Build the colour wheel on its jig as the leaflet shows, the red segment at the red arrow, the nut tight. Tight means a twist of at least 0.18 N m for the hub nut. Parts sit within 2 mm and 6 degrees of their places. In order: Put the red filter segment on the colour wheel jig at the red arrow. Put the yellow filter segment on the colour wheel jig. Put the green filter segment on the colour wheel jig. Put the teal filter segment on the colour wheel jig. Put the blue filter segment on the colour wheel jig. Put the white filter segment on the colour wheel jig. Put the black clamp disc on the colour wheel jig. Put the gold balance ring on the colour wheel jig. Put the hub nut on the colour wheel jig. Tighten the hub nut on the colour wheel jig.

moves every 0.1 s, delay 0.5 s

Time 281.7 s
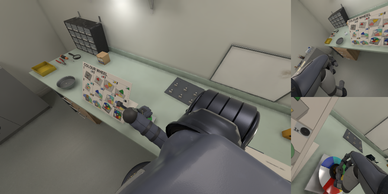C552 R495660332499600501562500578012t517527607i517565609m506545562r490542556l478541551e545635270 L379593274500600500537500407031t516485607i516421608m506456574r490460566l479461559e377567175 E455552

Ri500499500m500500505l500500502
R500500501500484500500r500500504l501500502
R500500501500460500500m500500502r500500502e552490515
R501501501500444500500r500500502
R501500500500440500500l500500502e579468536
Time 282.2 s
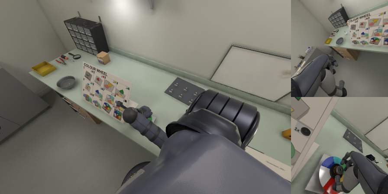C552 R496660332500600500562500578022t517521607i517573607m506543568r490541560l479539554e545635270 L379593274500600500537500407031t516485607i516421608m506456574r490460566l479461559e377567175 E455552

R500500500500439501500
R499500500500438501500
R499499500500439501500
R499499499499440501500e538423579
R500499499499446501500
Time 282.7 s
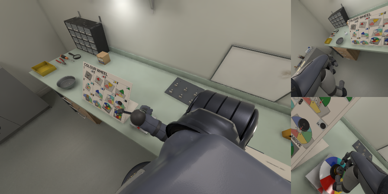C552 R496660333500600500519500598021t517521607i517572607m506543574r490540565l479539558e563631276 L379593274500600500537500407031t516485607i516421608m506456574r490460566l479461559e377567175 E455552

R500499500499456501500
R499499500499462501500
R500499501499465500500
R501499502500467500500
R501499502500468501500
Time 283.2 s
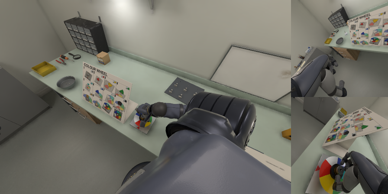C552 R495660332501600500420500560021t517522607i517572607m506543574r490540566l479539559e594601308 L379593274500600500537500407031t516485607i516421608m506456574r490460566l479461559e377567175 E455552

R501499502500469501500
R500499501499467500500
R499500499499458500500
R498499499499452501500
R499499499500467501500
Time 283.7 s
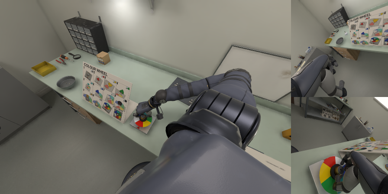C552 R495660332501600500400501492021t517522607i517572607m506543574r490540566l479539559e590577332 L379593274500600500537500407031t516485607i516421608m506456574r490460566l479461559e377567175 E455552

R500499500500487500500
R501500500500497499500
hold
hold
hold
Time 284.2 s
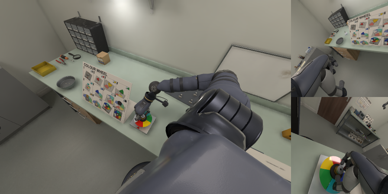C552 R495660332500600500429500430021t517522607i517572607m506543574r490540566l479539559e582584336 L379593274500600500537500407031t516485607i516421608m506456574r490460566l479461559e377567175 E455552

Rt500504500i500497500
Rt501505500i501495500
hold
Rt500503500i500495501
Ri500495501
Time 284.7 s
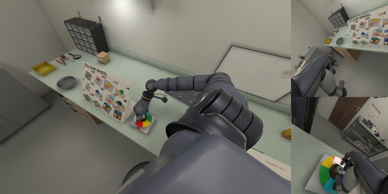C552 R495660333500600500438500422021t517522607i517572607m506543574r490540566l479539559e580587336 L379593274500600500537500407031t516485607i516421608m506456574r490460566l479461559e377567175 E455552

Rt500502500i500495500
R500500500500503500500t500498499i500499499
R501501500500520500500t500502498i501496497m500500499r500501499
R501501501500540500500t500507497i501492496m500500497r500500497l501501498
R501501501500546500500t501510496i502489495e523479491
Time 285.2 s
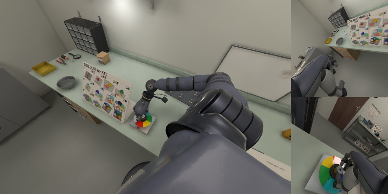C552 R495660333500600500438500422013t517526607i517567608m506543574r490540566l479539559e580587336 L379593274500600500537500407031t516485607i516421608m506456574r490460566l479461559e377567175 E455552

R501500501500542500500t501508497m500500497r500500497l501500497e520488488
R500500499500538501500t501510497i502488495m500500497r500500497l500500498e518502482
R499500498500538501500m500500497r500500497l500500498e518522469
R500500498500540501500m500500497r500500497l500500498e518541452
R500501499500543500500m500500497r500500497l500501498
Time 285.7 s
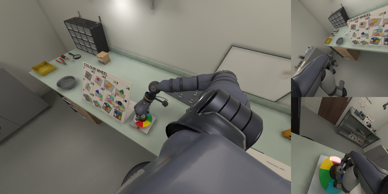C552 R495660332501600500418500443011t517527606i518564607m507543573r490540565l479539559e585582335 L379593274500600500537500407031t516485607i516421608m506456574r490460566l479461559e377567175 E455552

R500501500500547500500
R501501500501552499500m500500497r500501498l500501498e484567423
R500501500500556499500
R500501500500559500500
R500501500500561500500t501510495m500501498r499501499l500501498e432553432
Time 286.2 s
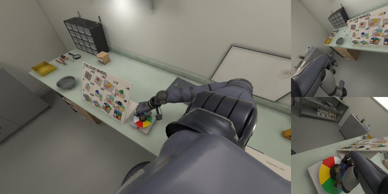C552 R495660332500600499401500513011t516528607i518564608m507543568r490540560l479540555e594587321 L379593274500600500537500407031t516485607i516421608m506456574r490460566l479461559e377567174 E455552

R500501499500561499500e427540454
R499501499499561499500e433527486
R499501500500562499500m500501500r500501499e432520497
R499500500500552499500
R499500499500529499500
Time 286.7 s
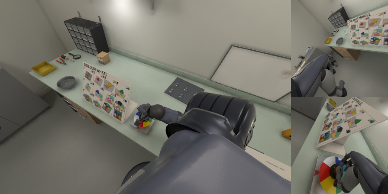C552 R495660333499600500453500589010t517528607i518564608m507543564r491541558l479541553e582621282 L379593274500600500537500407031t516485607i516421608m506456574r490460566l479461559e377567175 E455552

Rt501506497i501493497
Rt500501500i500498500
R499500500499500500500t500498500i500501500
Rt500497501i500502500
R500501500t500495501i500504499
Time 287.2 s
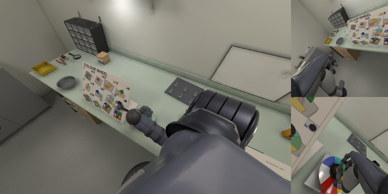C552 R496660332499600501549500587011t517528607i518564608m507545563r490542557l478542551e548635270 L379593274500600500537500407031t516485607i516421608m506456574r490460566l479461559e377567175 E455552

Rt499494500i499507499m500499502r500499502l500499501
Rt500496499m500499505
Rm500500506r500499506l501498505
Ri500501500m500500506l500499504
Rm500500506l500499503
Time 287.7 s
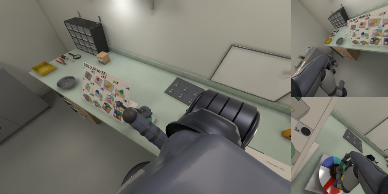C552 R495660332500600500562500578014t517527607i517566608m507545563r490542556l478542551e544635269 L379593274500600500537500407031t516485607i516421608m506456574r490460566l479461559e377567175 E455552

R500500500500491500500m500499505r500500502l501498503
R500500501500468500500r500500502l501499503e543493511
R501500502500448500500r500500502
R501500501500440501500r500500502e579474532
R500500500500439501500r500500502l500500501
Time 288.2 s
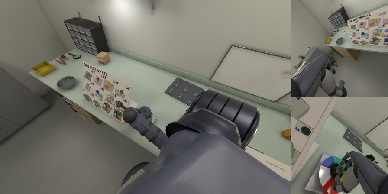C552 R496660332500600500562500578022t516521607i517573607m507544569r490541561l479540555e544635269 L379593274500600500537500407031t516485607i516421608m506456574r490460566l479461559e377567175 E455552

R499500499500439501500l500500501e572449555
R499499500500439501500r500499501
R499499500499440501500
R499499500499444501500
R499499500499452501500
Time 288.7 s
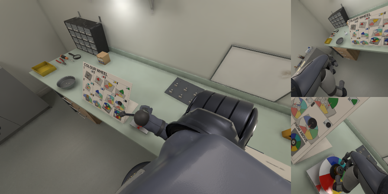C552 R496660333500600500503500600021t517521606i517572607m507543574r490541564l479539558e568629277 L379593274500600500537500407031t516485607i516421608m506456574r490460566l479461559e377567175 E455552

R500499500499459501500
R500499501500463501500
R501499502500466501500
R501499502500468500500
R500499502499469500500
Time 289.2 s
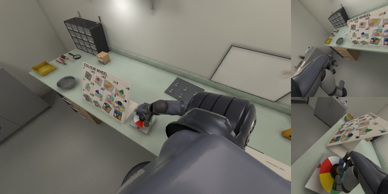C552 R495660332501600500413501549021t517521606i517572607m507543574r490540566l479539559e595597312 L379593274500600500537500407031t516485607i516421608m506456574r490460566l479461559e377567175 E455552

R499500500499468501500
R499500500499460501500
R499499499500452500500
R499498499500463500500
R499499500500483500500t500502500i500499500
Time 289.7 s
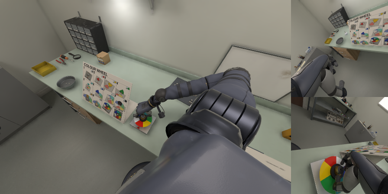C552 R496660332501600501401501483021t517521606i517572607m507543574r490540566l479539559e590577333 L379593274500600500537500407031t516485607i516421608m506456574r490460566l479461559e377567175 E455552

Rt501505500i501495500
hold
Ri500495500
Rt500502500i500495500
Ri500495500
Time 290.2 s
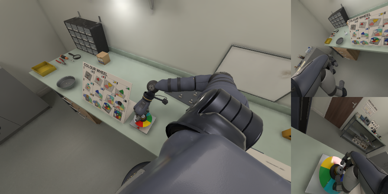C552 R495660332500600500435500424021t517521606i517572607m507543574r490540566l479539559e581586335 L379593274500600500537500407031t516485607i516421608m506456574r490460566l479461559e377567175 E455552

Rt500502500i501495500
Rt500499500i500499500
Rt500503498i501496498m500500499r500501499l500501499
Rt500508497i501492496m500500497r500500497l501501498
Rt501510496i502490495l501501497
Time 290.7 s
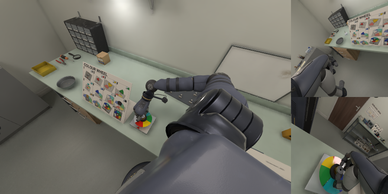C552 R495660332500600500438500422013t518526607i517566608m507543574r490540566l479539559e580587336 L379593274500600500537500407031t516485607i516421608m506456574r490460566l479461559e377567175 E455552

R501500500500515500500m500500497r500500497
R501500501500535500500t501511496i502488495m500500497r500500497l500500498
R501501501500545500500m500500497r500500497l500500498
R501501500500542500500m500500497r500500497l500500498
R501501500500537501500m500500497r500500497l500501498e515490491
R500501499499535501500e517509480
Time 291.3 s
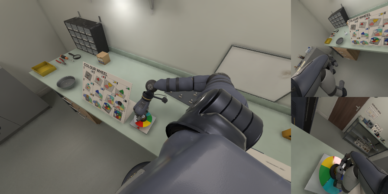C552 R495660332500600500436500423011t517528606i518564608m507544571r490540563l479540557e580587336 L379593274500600500537500407031t516485607i516421608m506456574r490460566l479461559e377567175 E455552

R500501499499536500500m500500497r500501497l500501498e518528467
R500501499500538500500
R499501499501540500500
R500501499500545500500m500501498r499501499l500501499
R500501499500551500500e485569425
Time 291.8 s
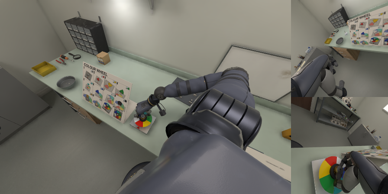C552 R495660333500600500401500485010t517528607i518564608m507544567r490540559l479540554e589577333 L379593274500600500537500407031t516485607i516421608m506456574r490460566l479461559e377567175 E455552

R500501499500556499500
R500501500500560499500r500502499
R499501500500562500500e431555434
R499502500500562500500e426541454
R499502500500561499500e426530476
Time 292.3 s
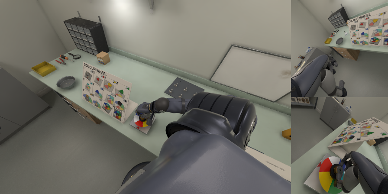C552 R495660333499600499417500556011t517528607i518564608m507544563r490541557l478541552e595599309 L379593274500600500537500407031t516485607i516421608m506456574r490460566l479461559e377567175 E455552

R499502500499561499500e424522484
R498501500499548499500
R498501500499524499500
R499501500500507500500t501505498i501494498
R499501500t501500500i500499500
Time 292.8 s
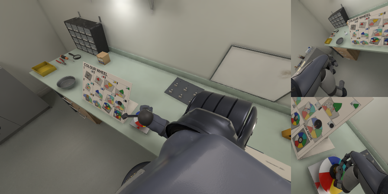C552 R496660333499600500501500600011t517528607i518564608m507545563r490543556l478542551e568629274 L379593274500600500537500407031t516485607i516421608m506456574r490460566l479461559e377567175 E455552

Rt500498500i500501500
Rt500497500i500503500
Rt500495500i500504499
Rt500493500i499507499m500499503r500499502l500499501
Rt500496500m500499506r500497503l501498505
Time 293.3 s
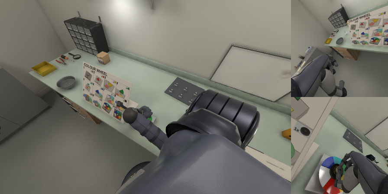C552 R496660332499600501563500578011t516528607i518564608m507545563r490543556l478542551e544635269 L379593274500600500537500407031t516485607i516421608m506456574r490460566l479461559e377567175 E455552

Ri499503500r500499505l500499503
Rm500500506r500499503l501498504
Rm500500506r500501504l501498503
R500500500500487500500r500499505
R501500501500463500500r500499505l500500502e549492513
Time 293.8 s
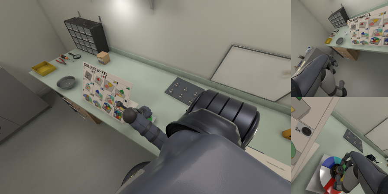C552 R495660332499600501562500578018t516523607i517569608m507544563r490543556l478542551e544635269 L379593274500600500537500407031t516485607i516421608m506456574r490460566l479461559e377567175 E455552

R502500501500445500500
R501500500500439500500l500500501e579471535
R500500500500439500500l500500501
R499500500500439501500
R499499500499439501500e559435570
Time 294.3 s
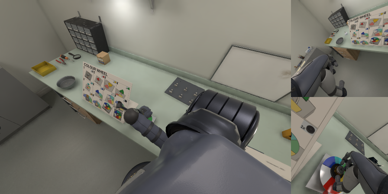C552 R495660332499600500551500586021t516521607i517572608m507543573r490541564l479538558e547635269 L379593274500600500537500407031t516485607i516421608m506456574r490460566l479461559e377567175 E455552

R499499500499440501500
R500499500499445501500
R500498500499454501500
R499498500499461501500
R500499501500464501500
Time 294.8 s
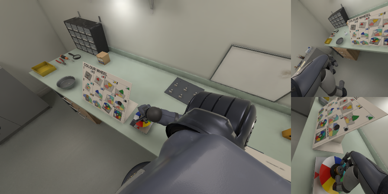C552 R495661332500600500446500584021t516521607i517572608m507543574r490540566l478539559e584618289 L379593274500600500537500407031t516485607i516421608m506456574r490460566l479461559e377567175 E455552

R501499502500466501500
R501500503500468500500
R500500502500468500500
R500500500499465500500
R499499499499457500500
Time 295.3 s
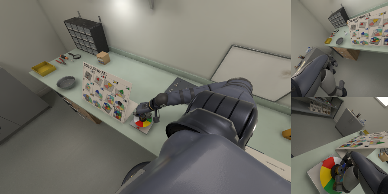C552 R495660332501600500401501511021t516521607i517572608m507543574r490540566l478539559e593584325 L379593274500600500537500407031t516485607i516421608m506456574r490460566l479461559e377567175 E455552

R499499499499453501500
R499499500499468501500
hold
hold
hold
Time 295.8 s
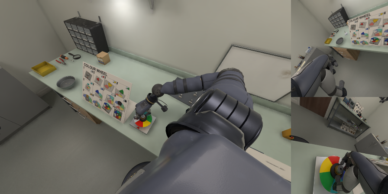C552 R495660333501600501410501457021t516521607i517572608m507543574r490540566l478539559e587580334 L379593274500600500537500407031t516485607i516421608m506456574r490460566l479461559e377567175 E455552

hold
hold
hold
hold
Rt501505499i501495500
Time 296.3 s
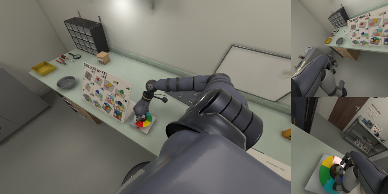C552 R495660332500600500438500422021t516521607i517572608m507543574r490540566l478539559e580587336 L379593274500600500537500407031t516485607i516421608m506456574r490460566l479461559e377567175 E455552

hold
Rt501505500i501495500
R499500500i500495500
Ri500495500
Rt500502500i500495500
Rt499500499i500498499
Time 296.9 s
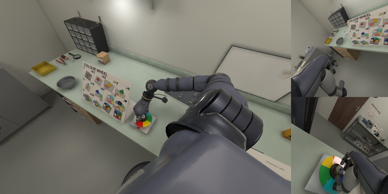C552 R495660332500600500438500422020t517522607i517571608m507543574r490540566l478539559e580587336 L379593274500600500537500407031t516485607i516421608m506456574r490460566l479461559e377567175 E455552

Rt500504498i501495497m500500498r500500498l501501499
Rt501508496i502491495m500500497r500500497l501501497
Rt501509496m500500497
R501500500500511500500t501511496i502488495m500500497r500500497
R501500500500531500500m500500497r500500497l500500498
R501500500501544500500m500500497l500500498
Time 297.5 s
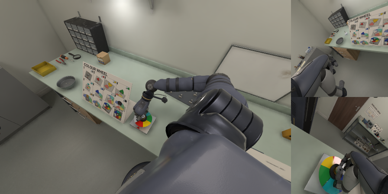C552 R495660332500600500437500422012t517527607i517564608m507543574r490540566l478539559e580587336 L379593274500600500537500407031t516485607i516421608m506456574r490460566l479461559e377567175 E455552

R501500500500543500500m500500497r500500497l500501498
R501500500499538500500e515488492
R500500499499535500500m500500497r500501497l500501498e516505483
R499500498500536501500e518524469
R499500498500538501500e517540456
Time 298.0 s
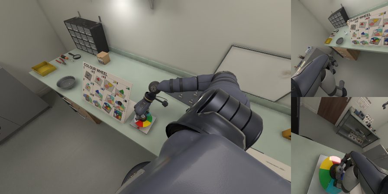C552 R495660333500600500418500443010t518528606i518564608m507544569r490540561l479540555e583584335 L379593274500600500537500407031t516485607i516421608m506456574r490460566l479461559e377567175 E455552

R499500498500541500500m500501498r500501498l500501498
R500501499500545499500
R500501499501551499500e486567427
R500501499501556500500r499501499
R499501499500560500500
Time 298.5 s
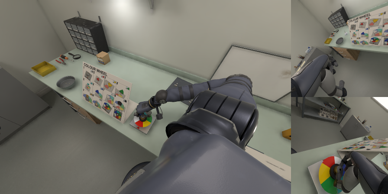C552 R495660332500600499400500509010t517528607i518564608m507544565r490541558l478541553e592582327 L379593274500600500537500407031t516485607i516421608m506456574r490460566l479461559e377567175 E455552

R499501499500561500500e431556433
R498501499500561499500e425543452
R498501499499561499500e425531475
R498501500499562500500e424522485
R498501500500550500500
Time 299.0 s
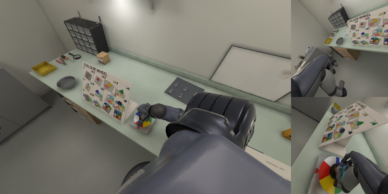C552 R496660333499600500437499578011t517528607i518564608m507545563r490542556l478542551e589613293 L379593274500600500537500407031t516485607i516421608m506456574r490460566l479461559e377567175 E455552

R497500500500526499500
R498501500499508499500t501506498i501493497
Rt501500500i500499500
Rt500498500i500501500
Rt500497501i500503500
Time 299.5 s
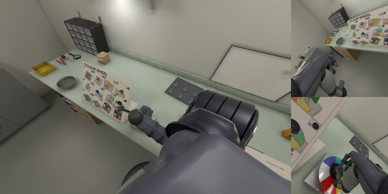C552 R496660332499600501551500586011t517528607i518564608m507545563r490542556l478542551e553634270 L379593274500600500537500407031t516485607i516421608m506456574r490460566l479461559e377567175 E455552

Rt500495501i500504499
R499500500t500494499i499507499m500499502r500499502l500499501
Rt500496499m500499506r500499504l500498504
Ri499503500r500498507l501497504
Rm500500506r500499506l501499505
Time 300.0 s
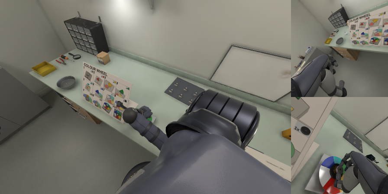C552 R495660332500600500562500578012t516528607i517565608m507545563r490542556l478542551e544635269 L379593274500600500537500407031t516485607i516421608m506456574r490460566l479461559e377567175 E455552

Rm500500506
R500500501500489500500r500501503l500500503
R501500501500466500500r500500502l501499502
R502500501500447500500r500500502l500500502e571484522
R501500500500440501500
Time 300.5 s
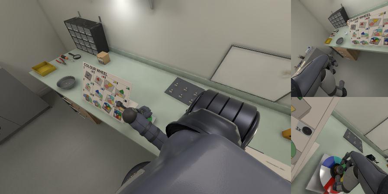C552 R495660332500600500562500578021t516521607i517572608m507544569r490540561l478539555e544635269 L379593274500600500537500407031t516485607i516421608m506456574r490460566l479461559e377567175 E455552

R501500500500438501500r500500501l500500501e579461545
R499500501500438501500
R498499500500439501500e561437569
R499499500500441501500
R500499500499445501500
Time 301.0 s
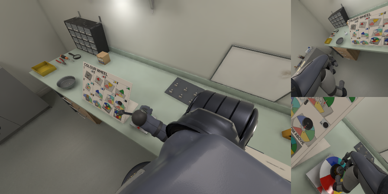C552 R496660333500600500512500599021t516521607i517572608m507543574r490540565l479539559e560632273 L379593274500600500537500407031t516485607i516421608m506456574r490460566l479461559e377567175 E455552

R500499500499453501500
R499498500499460501500
R500499500499463501500
R501499502500465500500
R501499503500468500500
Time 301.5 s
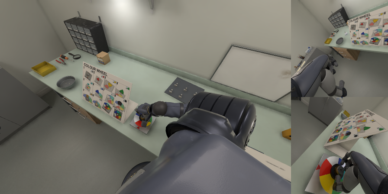C552 R495661332501600501417500555021t516521607i517572608m507543574r490540566l478539559e593605304 L379593274500600500537500407031t516485607i516421608m506456574r490460566l479461559e377567175 E455552

R500499502500469501500
R500500501499466501500
R499500499499457500500
R498499499499452500500
R499499499500467501500
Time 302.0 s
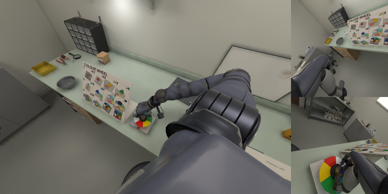C552 R495660332501600501401501487021t516521607i517572608m507543574r490540566l478539559e591578331 L379593274500600500537500407031t516485607i516421608m506456574r490460566l479461559e377567175 E455552

R499499500500487500500
R501500500500497499500
hold
hold
hold
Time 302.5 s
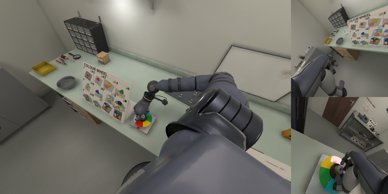C552 R495660333500600500434500425021t516521607i517572608m507543574r490540566l478539559e582585335 L379593274500600500537500407031t516485607i516421608m506456574r490460566l479461559e377567175 E455552

R499500500
hold
Rt501505500i501495500
hold
Ri501495500
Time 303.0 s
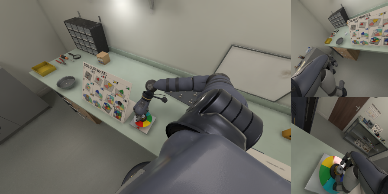C552 R495660333500600500438500422021t516521607i517572608m507543574r490540566l478539559e579587336 L379593274500600500537500407031t516485607i516421608m506456574r490460566l479461559e377567175 E455552

Rt500502500i500495500
Rt500502500i500495500
Ri500495500
R501500500500510500500t500499500i500499500
R501501501500530500500t500502498i501496498m500500499r500500499
R502501501500545500500t501507497i502493496m500500497r500500497l501500497e524477492
